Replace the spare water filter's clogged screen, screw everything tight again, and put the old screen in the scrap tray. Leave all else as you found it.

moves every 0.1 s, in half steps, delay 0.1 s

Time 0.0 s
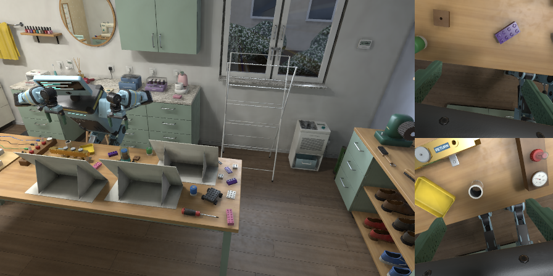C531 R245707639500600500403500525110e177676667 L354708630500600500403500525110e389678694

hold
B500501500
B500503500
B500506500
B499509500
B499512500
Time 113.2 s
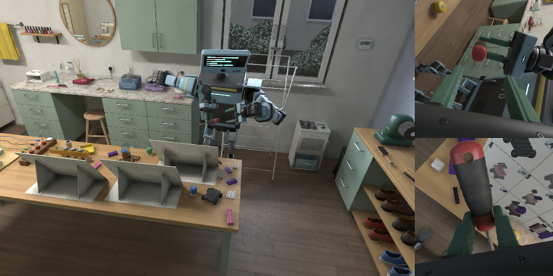C531 R507690620508585448427470439026e428631667 L533666600434550555486419556056e617673620

B499469501
B500471501
B500472500
B500473500
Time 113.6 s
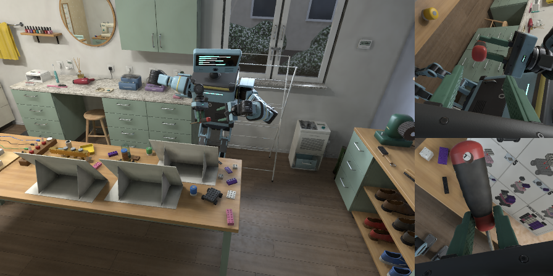C531 R492690624508585448427470439026e412631671 L519666604433550555486419557056e602673624

B500474500
B500476500
B500477500
B500479500
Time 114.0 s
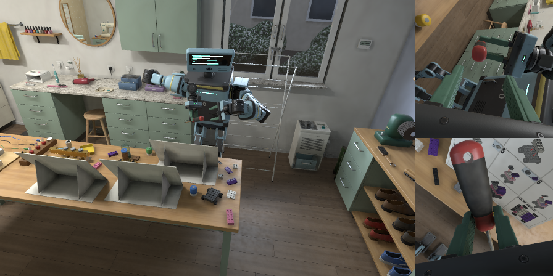C531 R483690626508585448427470439026e404631673 L510666606434550555486419556056e594673626

B500480500
B500482500
B500483500
B500485500
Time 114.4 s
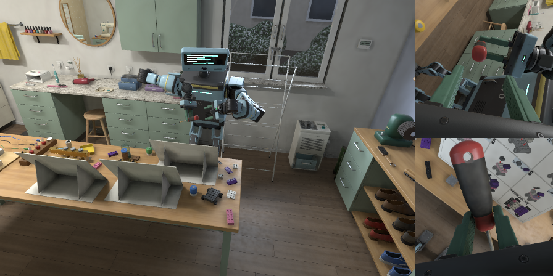C531 R474690628508585448427470439026e396631675 L501666608434550555486419556056e585673628

B500487500
B500489500
B500490500
B500491501
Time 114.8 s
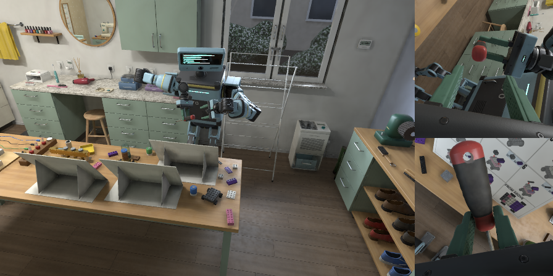C531 R468690630508585448427470439026e389631677 L495666610434550555486419556056e579673630

B500493500
B500495500
B500497500
hold
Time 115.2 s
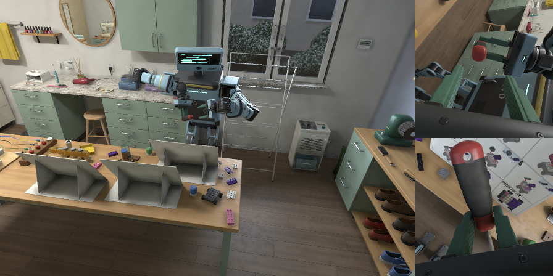C531 R466690630508585448427470439026e387631677 L492666610433550555486419556056e576673631

B501498500
B502495500
B504491500
B506487500
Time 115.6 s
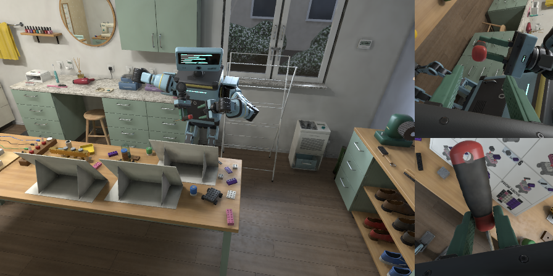C531 R465690630508585448427470439026e386631677 L492666610433550555486419556056e576673631

B508483500
B510480500
B512477500
B513473501
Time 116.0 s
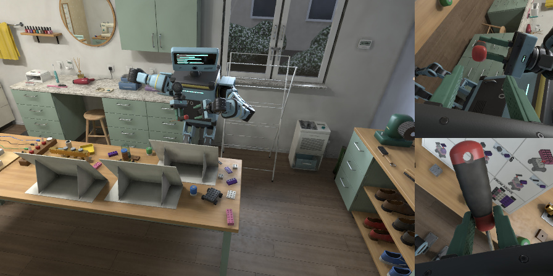C531 R458690629508585448427470439026e379631676 L484666609433550555486419556056e568673629

B514470501
B515468500
B517466500
B518464501
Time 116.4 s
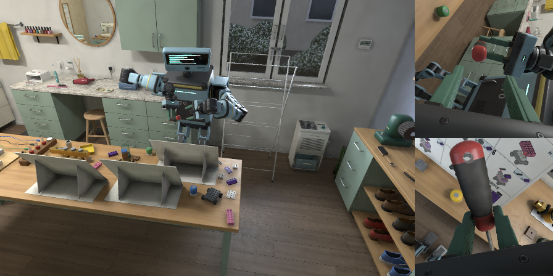C531 R444690626508585448427470439026e365631673 L471666606433550555486419556056e555673626

B518462501
B518461500
B518462500
B518462501
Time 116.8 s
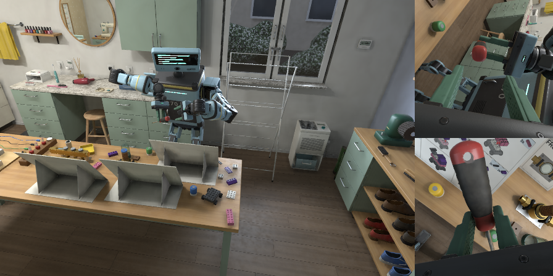C531 R426690622508585449427470438026e348631669 L453666602433550555486419556056e537673623

B519462501
B519462500
B518463500
B517465501
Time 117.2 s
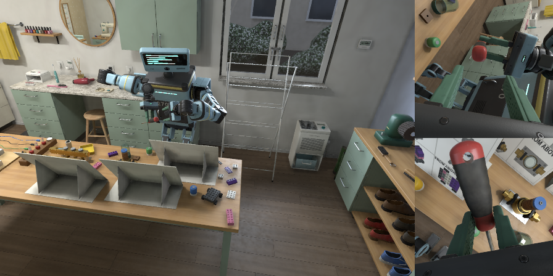C531 R407690618509585449427470438026e326631664 L433666598433550555485419556056e515673618

B516467501
B514470500
B513472500
B512475500
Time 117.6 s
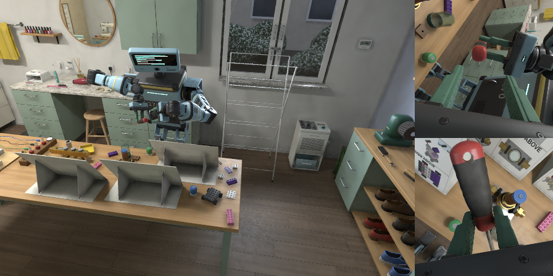C531 R392690615509585449427470438026e311631661 L419666595433550555485419556056e501673615

B511478500
B509482500
B507486501
B505489501
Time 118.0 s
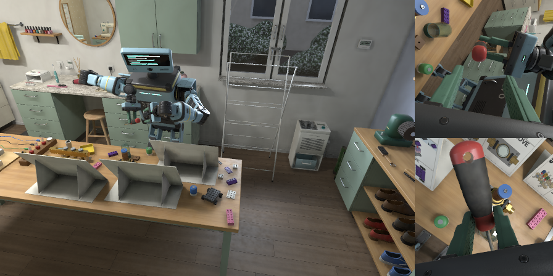C531 R382690612509585449427470438026e302631659 L409666592433550555485419556056e492673613

B503493500
hold
hold
hold
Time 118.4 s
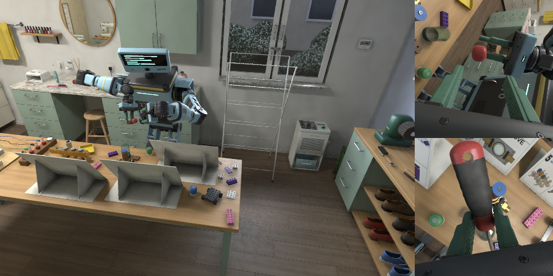C531 R379690612509585449427470438026e301631658 L406666592433550555485419556056e490673613

hold
hold
hold
hold
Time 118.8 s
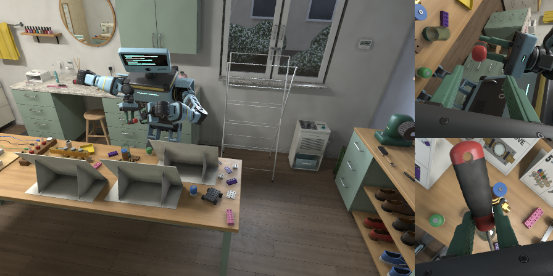C531 R380690612509585449427470438026e301631658 L407666592433550555485419556056e490673613

hold
L491508506
L482518512
L471528518502500502500
L468530521
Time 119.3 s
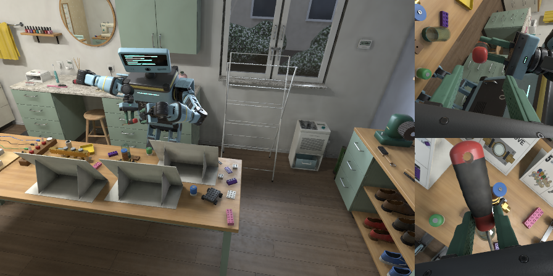C531 R380690612509585449427470438026e301631658 L404669594433550555485419556056e490675613

L462534526
L459534529500502500500
L459534531
L459530531
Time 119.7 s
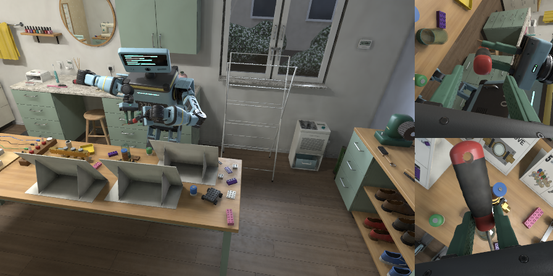C531 R380690612509585449427470438026e301631658 L397675599433549556486418556056e488679613

L460530533
L460528535e492514500
L463526530
L470520523
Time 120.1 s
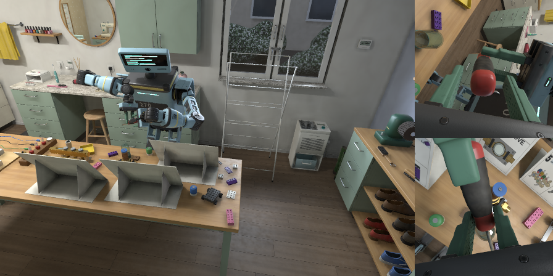C531 R380690612509585449427470438026e301631658 L387682607433549556486418556056e485684613

L477516517
L484512511
L491506506
hold
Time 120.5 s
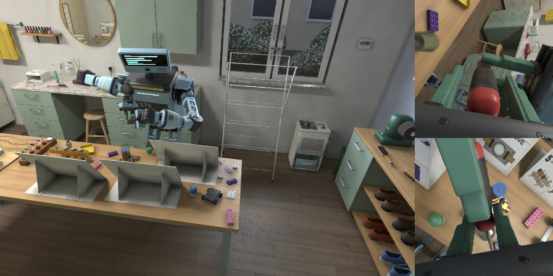C531 R380690612509585448427470438026e301631658 L382686610433549556486418556056e483685613

hold
L502500502502502502490
L502502502504504501460
L502502500502502500460
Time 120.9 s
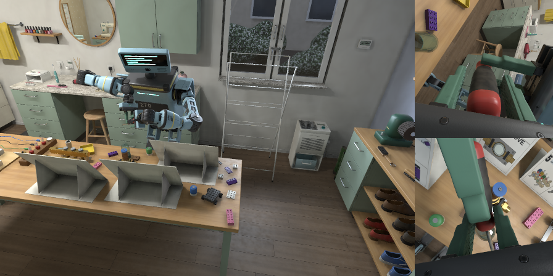C531 R380690612509585448427470438026e301631658 L383686610434548557487417555042e483686613

L500500500500500500465
hold
hold
hold
R500500500500500500524
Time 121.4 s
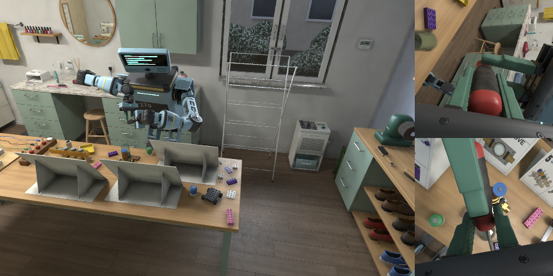C531 R380690612509585448427470438026e301631658 L383686610434548558488417554029e483686613

hold
hold
hold
hold
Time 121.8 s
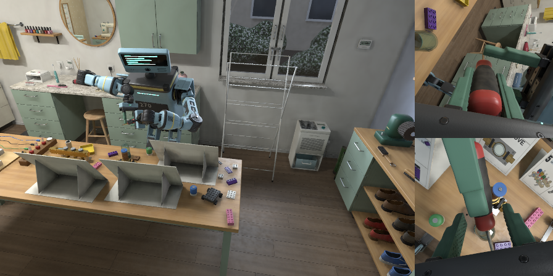C531 R380690612509585448427470438050e301631658 L383686610434548558487417554029e483686613

hold
R499490506
R497478515
R496466519
R495464524 L500500500
R491464526
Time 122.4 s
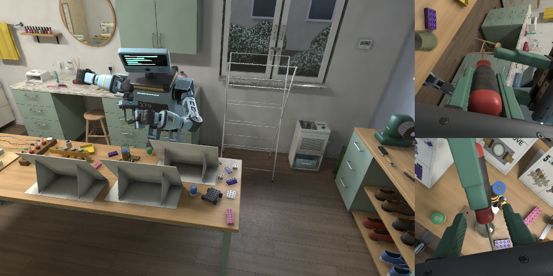C531 R379685614509585448427470438050e300629660 L383686610434548558487417554029e483686613

R485468528500500500505
R477474527 L500498498493506497500
R471478526500500500507 L499496496487510495500
R462486526e464494534 L497496495482516491500
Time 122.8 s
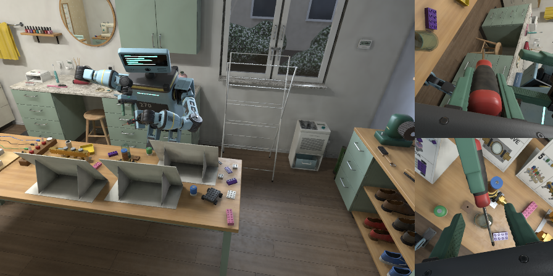C531 R375678621509585448427470438061e294625667 L383686610436551558488419558029e481684612

R456496525500500500507 L496496493478518490500
R455504521 L498496490475520489500
R460512516502500500503 L500496490473522489500
R469518506502500498500 L498494488473522489500
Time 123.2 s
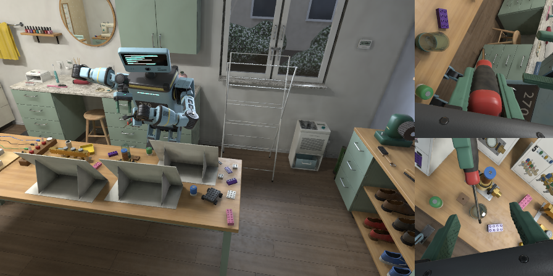C531 R367677626509585448427470438069e287626672 L382685608446563557491429570029e476678610

R475526499503500493500 L498494488473522489500
R482536491502500491500 L498494490473522489500
R485542485502500491504 L498494488471522490500
R490546482502498491500 L497496486473522489500
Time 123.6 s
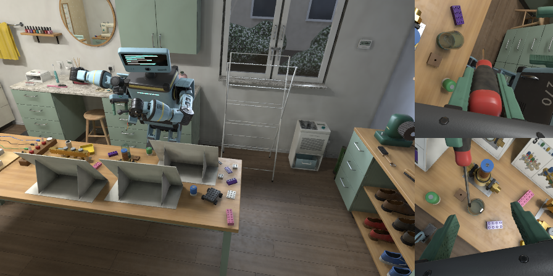C531 R362683626513585449426474438072e281633676 L382684606461577550499445583029e468671609

R492548479502498491500e484534501 L499494486473522489500
R489550478502500489500 L497492486473522487500e471460500
R490548480502500489505 L495492487473522487500
R492544479502498489500 L495488487471522490500e477450507
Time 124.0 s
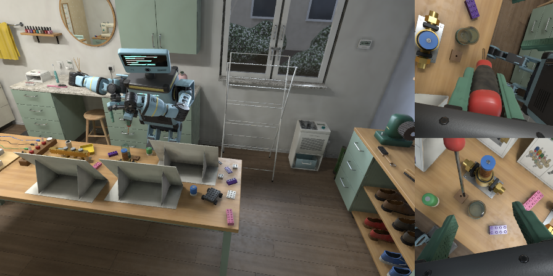C531 R359694621520585451425481437081e276643676 L381683603477590537511465593029e460660609

R492548479504498491500 L497496486473522489500e483450508
R494546479502498491500 L497492486473522489500
R494550479502500489504 L499494484473522489500e483460508
R493546477502500489500 L497488484473522489500
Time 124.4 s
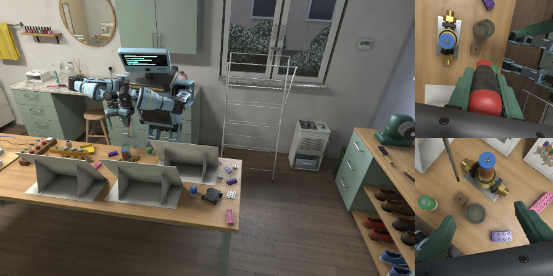C531 R358703617525585454425487435081e274648676 L381681600489597523523480595029e456653610

R492548479502498491500 L497490484473522489500e484460511
R492546479502498491500 L495492485476524491500
R491548477502500489504 L495494487480526494500
R494546481502500491500 L496502491489530496500
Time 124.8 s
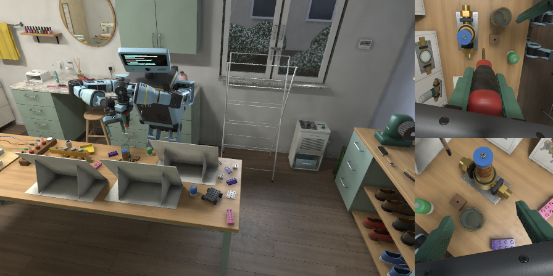C531 R356715612533583455425494434089e273658676 L379679597499600503541498591029e452645612

R494534483502498491500 L494498493496534499500
R496524489 L494498493500536500500e492496502
R496518491501500496500e500508500 L494500493500536500500e497488505
L495502495500536500500e497484505
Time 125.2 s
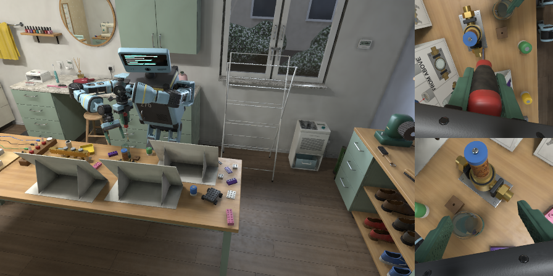C531 R355722608537582457425499434089e272662676 L378679595500600500562500578029e451644613

L495498495500536502500
L497508495500536500500
R500494498 L495496495498538500500
L495500495500536500500
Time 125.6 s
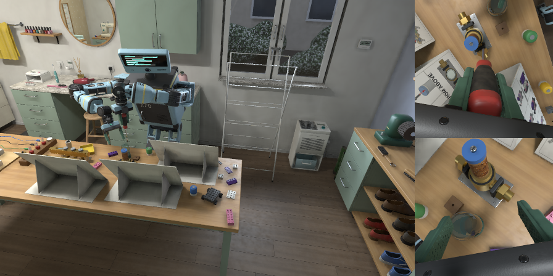C531 R355722608538582457425500434089e272662676 L378680594500600500579500562029e450643613

L495502495500536500500e494500501
L495502495500536500500
L495502495500536500500
R500502500 L494502493500536500500
